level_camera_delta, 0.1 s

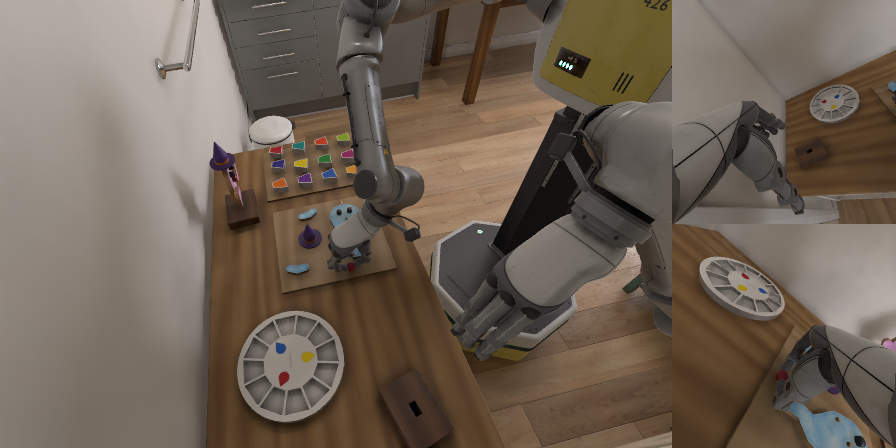R -9 666 420, 0 100 1, -96 1 -28, 5, tips 17 36 122, 19 67 123, 7 48 69, -11 46 62. L 182 412 191, 0 100 0, 85 0 52, 104, tips 9 10 133, 25 -112 135, 6 -113 135, -11 -113 131. Camera 689, -5 77 63, 100 7 0

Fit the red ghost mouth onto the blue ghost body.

R500486508499502500495t500504499i500495499m500500500r500500500 L500500500500500500500
